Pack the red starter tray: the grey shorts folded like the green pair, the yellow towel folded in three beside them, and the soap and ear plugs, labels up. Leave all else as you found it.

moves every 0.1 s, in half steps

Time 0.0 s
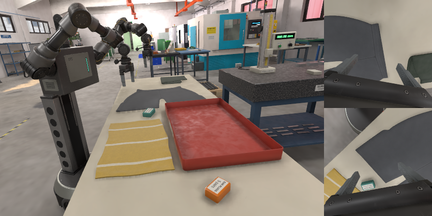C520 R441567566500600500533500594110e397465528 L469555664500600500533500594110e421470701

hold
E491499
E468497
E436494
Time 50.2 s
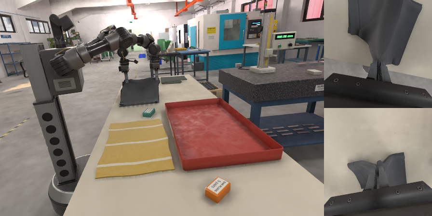C520 R486573611500600500510500400007e441496567 L431573605500600500510500400008e404485658

L500500500
hold
hold
hold
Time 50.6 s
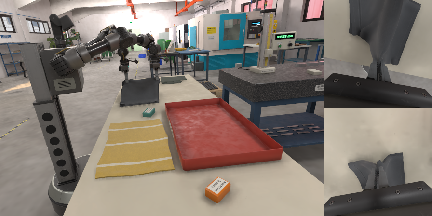C520 R487573610500600500510500400007e441496567 L431573605500600500510500400008e404484658

R498498499
L498500499
hold
hold
hold
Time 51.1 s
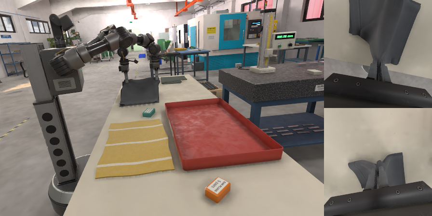C520 R486573610500600500510500400007e441495567 L431573605500600500510500400008e404484658

R500472500 L497472501
R500446500 L498446499
R497430501 L498430499e472450495
R496430501e473456512 L496432499e466440488
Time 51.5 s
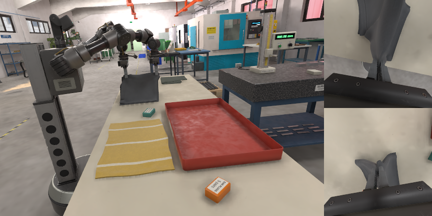C520 R486562611500600500510500400007e438491569 L431562605500600500510500400008e401478657

R498432499e473458512 L497434501e466444488
R501434498e471464516 L500434500e470454490
R500436500e471472517 L500434500
R500434500502502501500 L501434503502502501500
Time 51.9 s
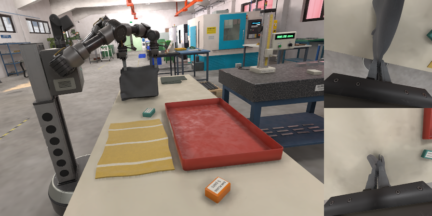C520 R486549610500600500510500400007e432483572 L431549605500600500510500400008e395468656

R501438490504514499500 L499438516504514501500
R503442478506526500500e492466480 L500444530506526502500e458452492
R503444472506534500500e495460466 L504444537506534500500e451444489
R501450473506534500500e495458460 L506448538509534499500e454452486
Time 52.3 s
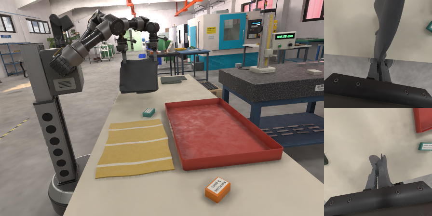C520 R487537606500600504491504400007e430476569 L432537611500600504491504401008e386458654

R498466476509534499500 L507466541509534499500e467468493
R497484478509534499500 L508484543509534499500
R498496480509534499500e515480438 L512494544509534499500
R498498482507534498500e515482433 L516496546510534497500e491494508
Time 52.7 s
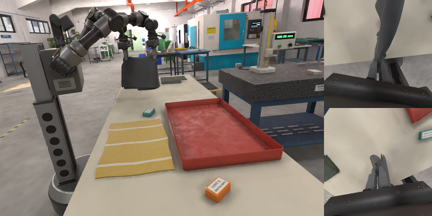C520 R487534602503599510467510406007e432471557 L434533620503600509467510406007e381453653

R491494482508534496500 L515496541510532497500e494496511
R489492483508534496500 L515496541510532497500
R488494485508534496500e507486437 L518494540510534495500
R488494485508534494500e504486440 L522494541508534494500
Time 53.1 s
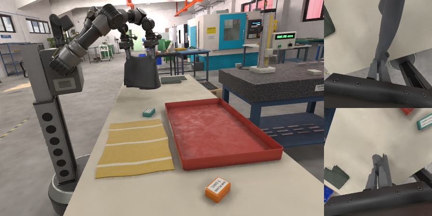C520 R485533598509599514446516418007e434468544 L438533629509599514446517418007e380452655

R486494487508534494500 L522494539508534494500
R483494488508532494500 L523496538506532494500
R483494488508534494500e499490455 L526494536506534494500
R482494490506534494500e491484463 L526494534506534494500
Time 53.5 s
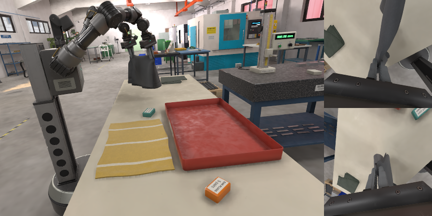C520 R481532596517597516429524434007e435466533 L443532637516597516429523434007e378451658

R480494491506534494500e491486471 L529494533507534492500
R477494494506534494500 L529496533507532492500
R477496494504532493500 L529496531505532491500
R476496496504532493500e488484492 L533494528505534491500
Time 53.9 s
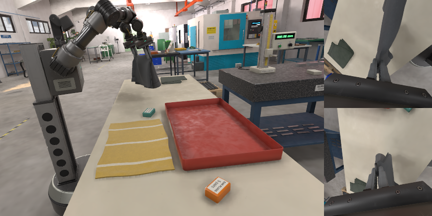C520 R477531595525596515418529451007e433464528 L449531642524596515418529451007e376451662

R475496498504534493500e479476499 L533494526505534491500e499506534
R477494499503532492500e481478506 L529494525503532492500e504512537
R483496500502520494500e489488507 L519496517502520494500e503510528
R493498502501508498500
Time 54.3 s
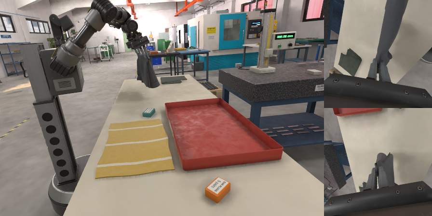C520 R473530595533594511411535469007e430460528 L455530648532594511411534470007e377453668

hold
hold
hold
hold
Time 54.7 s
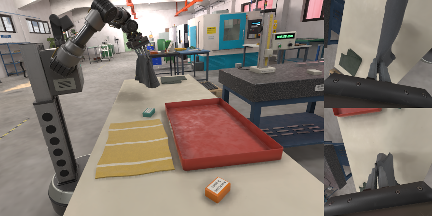C520 R473530594532594511411534470007e430460528 L455530647532594512411534470007e377453668

hold
hold
hold
hold
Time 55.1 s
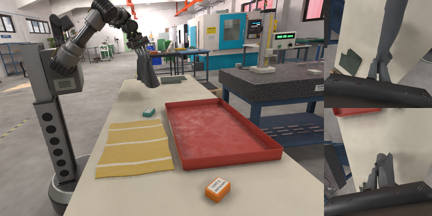C520 R473530595532594511411534469007e430460528 L455530647532594512411534469007e377453668

B500500499
B500500494
B501500487
B501500480
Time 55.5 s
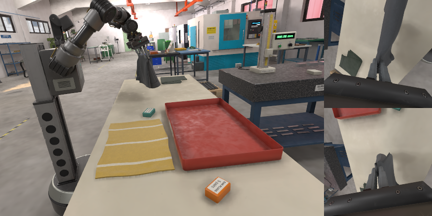C520 R473530593533594511411534471007e429460527 L456530645533594511411534471007e378453668

L501500496 B501500473
B501500466
R499498498 L499498498 B502500460
B502500454
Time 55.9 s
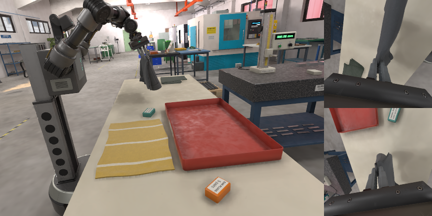C520 R474530578533594508408534479007e424460517 L462530632533594508408534479007e387453662

L500498498500502500500 B502500448
R498498498 B502500441
B503500436
L498498498 B503500433
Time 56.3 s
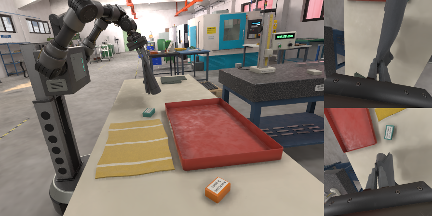C520 R473530553534594502406534495007e413460501 L470530609534594502406534496007e401453651

B503500428
R500498498500502500500 B503500425
R498498498 L498498498 B504500420
B504500418
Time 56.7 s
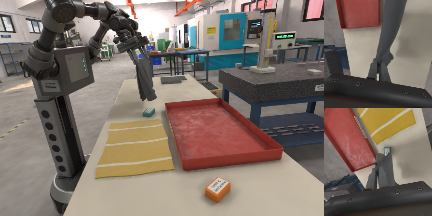C520 R463530518533594493408534519007e395460484 L474530572533594493408534519007e415453633

B504500414
B503500414
B503500413
B504500413
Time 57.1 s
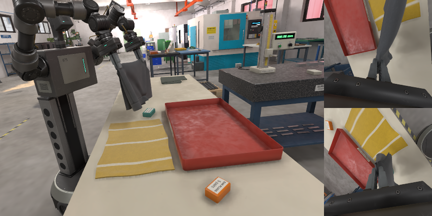C520 R444530485531594485416534541006e371460470 L468530535531594485415534541007e427453608

B504500411
B504500412
B504500413
B504500416
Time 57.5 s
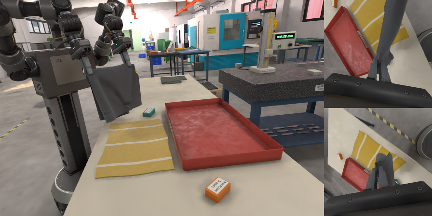C520 R418530458526594478429534561006e342460462 L454531500526594478429534561007e432453581

B503500420
B503499422
B503499425
B503500429
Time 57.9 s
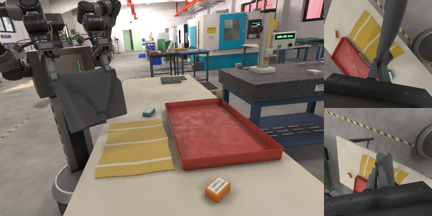C520 R389530441520594473444534576006e316460461 L434530473520594473444534576007e431453557

B503500434
L500498503 B503500439
B503500443
B502500450
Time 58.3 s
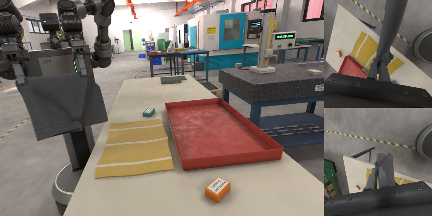C520 R365530431515594469458534584006e295460465 L414530456515594470458534584007e426453538

R502498501 B502500457
B502500462
B501500469
R502500501 L504500502 B501500477
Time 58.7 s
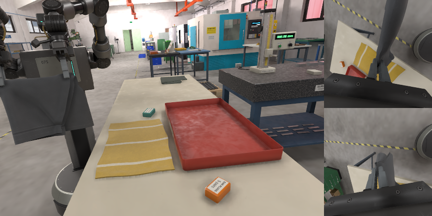C520 R350530428512594468467534588006e283460469 L402530447512594468467534588007e421453527

B501500484
R503498503 L503498503 B501500490
B501500496
L501498503 B508500500
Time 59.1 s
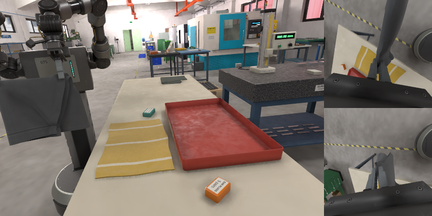C520 R346530428511594468469534589006e280460470 L399530446511594468469534589007e420453524

B518500501
B530500501
B539500501
B549500501
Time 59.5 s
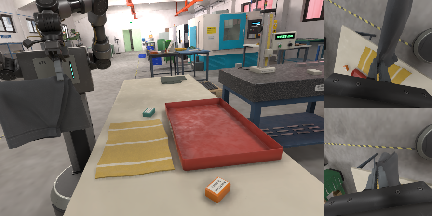C520 R351530415511594468469534589006e284460460 L404530433511594468469534589007e424453514

B556500500
B562500500
B567500501
B569500501
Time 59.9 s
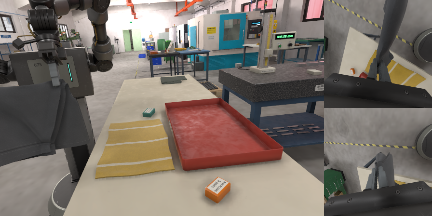C520 R359530394511594468469534589006e293460436 L411530412511594468469534589007e432453490

B570500501
B568500500
B567500501
B562500501
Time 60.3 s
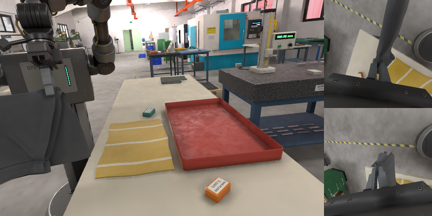C520 R370530363511594468469534589006e302460408 L422530381511594468469534589007e442453463

B554500501
B546500500
B536500500
R497494508 B527500500
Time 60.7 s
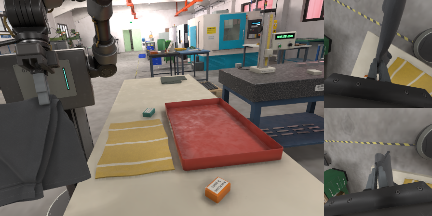C520 R376531345511594468469534589006e309460389 L429531364511594468469534589007e449453444

B516500500
B506500501
B501500505
B501500513
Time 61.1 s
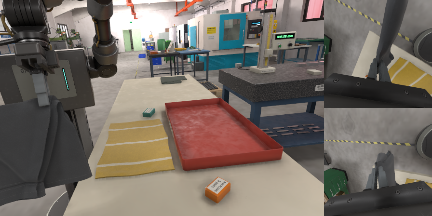C520 R378530343512594468468534588006e311460385 L430530362512594468468534588007e450453441

B502500522
L505502498 B503500530
R505500498 B504500537
R504498502 B505500545
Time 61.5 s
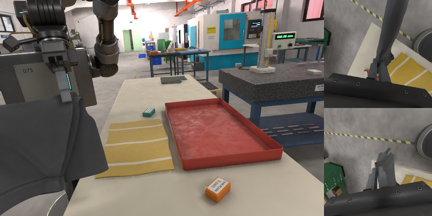C520 R393530344515594469460534585006e321460380 L443531368515594469460534585007e455453447

R501498503500498500500 B506500552
R501498503 L502498505 B507500558
L503498504500498500500 B507500563
R502500501 B508500569
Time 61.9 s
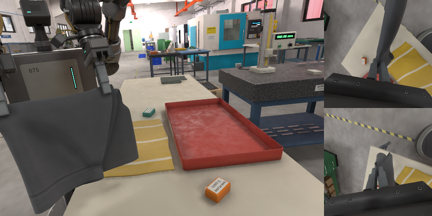C520 R419530349520594473445534577006e341460373 L465530382520594472445534577007e462453461

R501498503 B509500574
B509500578
B509501581
R500498503 B510501584
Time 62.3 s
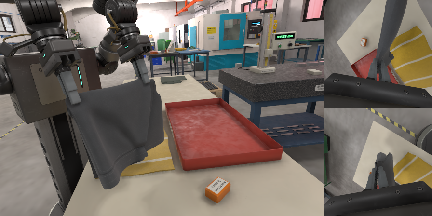C520 R452530363526594478429534562006e369460368 L489530405526594478429534562007e468453480

L500498503 B510501586
B510501585
B510501587
B510501587
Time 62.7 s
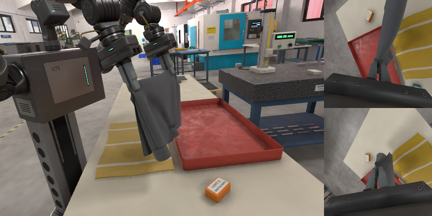C520 R484530386530594485416534543006e402460370 L509530435530594485416534543007e470453503

B510501586
B510501584
B510501580
B509501578
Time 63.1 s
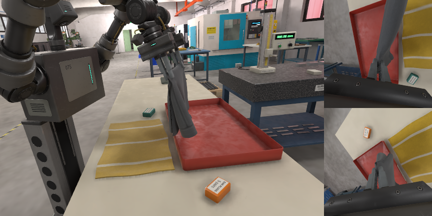C520 R505530411533594492409534524006e433460380 L519530465533594492409534524007e466453526

B508500571
L498498500 B508500566
B508500561
B507500556
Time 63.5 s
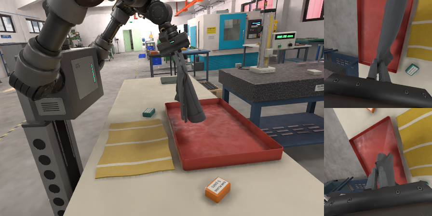C520 R520530438534594498406534505006e455460393 L523530494534594498406534505007e459453543

L500500498 B506500550
R498498498 B505500542
L498498498 B504500534
B503500527
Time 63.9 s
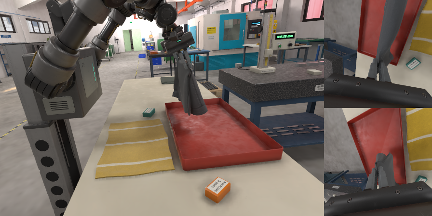C520 R526530457534594503406534493006e468460404 L523531512534594503406534493007e452453553

R498498496 B502500520
L498498498 B501500511
R498500496 L498498498
hold
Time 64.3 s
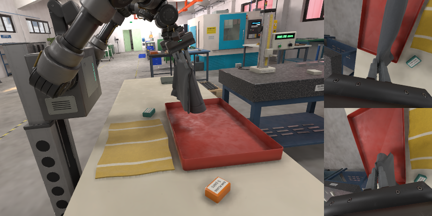C520 R528530462534594504407534490006e471460407 L522530518534594504407534490007e450453556

hold
R500498500
hold
hold
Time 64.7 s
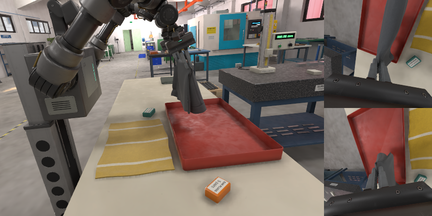C520 R528530462534594504407534490006e471460407 L522530517534594504407534490007e450453555

L500498500
hold
hold
hold
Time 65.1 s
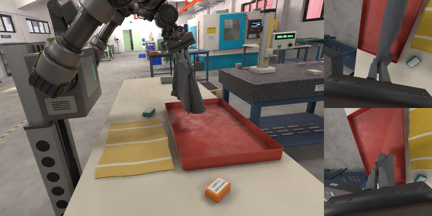C520 R528530462534594504407534490006e471460407 L522530517534594504407534490007e450453555

hold
hold
hold
hold
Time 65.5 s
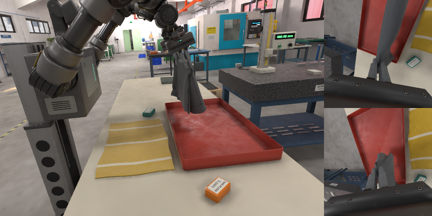C520 R528530462534594504407534490006e471460407 L522530517534594504407534490007e450453555

hold
hold
hold
hold
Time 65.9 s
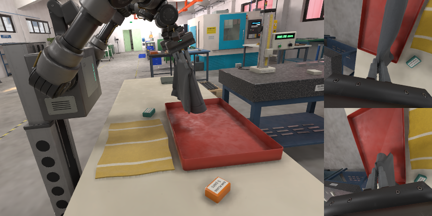C520 R528530462534594504407534490006e471460407 L522530517534594504407534490007e450453555

hold
hold
hold
hold
R528500503500502498500 L530500505500500496500
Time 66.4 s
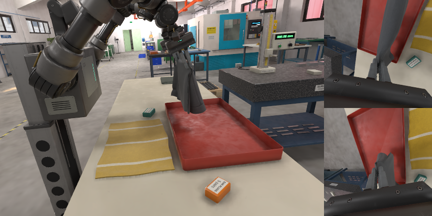C520 R528530462534594504407534490006e471460407 L522530517534594504407534490007e450453555

R555500508501502494500 L559500509501500494500
R573502510499502492500 L577502511501502494500e538534488
R575502510499500492500 L577502513501502494500e538536488
R571500512501500492500 L573500512499500492500e536536486
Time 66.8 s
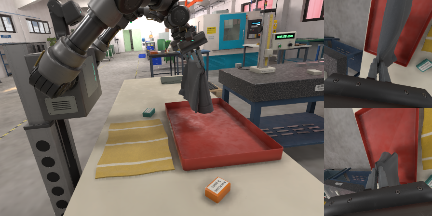C520 R543531464538592504408538491006e475463414 L538531520538593504408538491007e457459552

R567498509501500492500 L569496510501500490500e536538482
R567498509501502492500 L570496508501500490500e536542480
R571498510501502492500 L571500510501500492500e537546474
R571500510499500492500 L573502512501502492500e538546468
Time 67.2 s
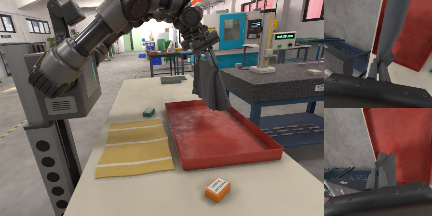C520 R555531466542591504410542492006e479468423 L551531521542591504410543492007e465468547

R569500510499500490500 L573500512501502492500e536552464
R563504509501500488500 L565504509501500490500e530550469
R555510508501500488500 L556510506501500488500e527544477
R554514506502500486500 L552512506502500486500e524542483
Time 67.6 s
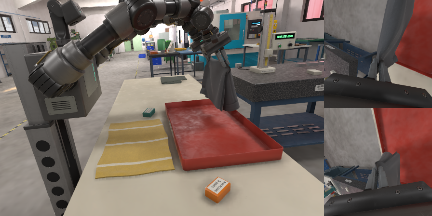C520 R570532468548587504413549492006e483475432 L566533523548587504413549493007e471478541

R550512505500500486500 L550512505502498486500
R532508503e513528511 L532508503
L512500501500500496500
hold
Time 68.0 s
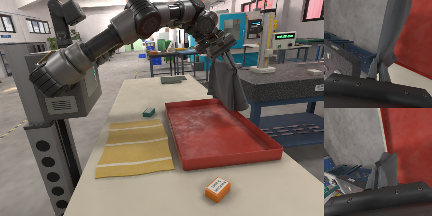C520 R576534469552585504415552492006e485480435 L572534524552585505415552493007e474484538

hold
hold
L500500500
R502500498
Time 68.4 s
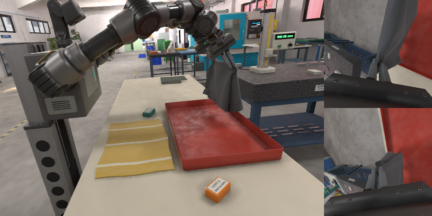C520 R576534469553585504415553492006e485480435 L571534524553585505415553493007e474483538

hold
hold
hold
R500500500
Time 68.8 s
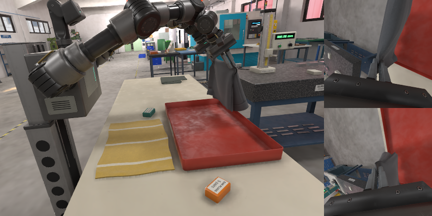C520 R576534468553585504415553492006e485480435 L571534524553585505415553493007e474483538

R500500500
hold
hold
hold
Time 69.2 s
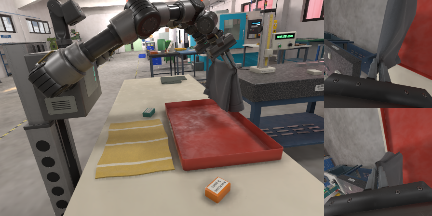C520 R576534469553585504415553492006e485480435 L571534524553585505415553493007e474483538

hold
hold
hold
hold
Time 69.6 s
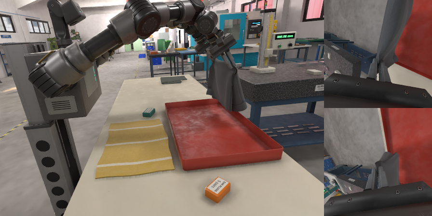C520 R576534469553585504415553492006e485480435 L571534524553585505415553493007e474483538

hold
hold
hold
hold
